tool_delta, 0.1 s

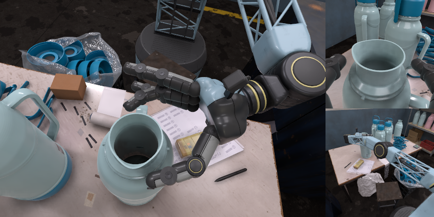R 6 283 113, -92 23 -33, -34 -1 94, 113, tips 0 -70 176, 30 125 157, 0 66 178, -30 125 157. Camera 1237, 10 85 51, 99 -12 0

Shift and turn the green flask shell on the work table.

R500500506500500500496t500503500m500499500r500500500
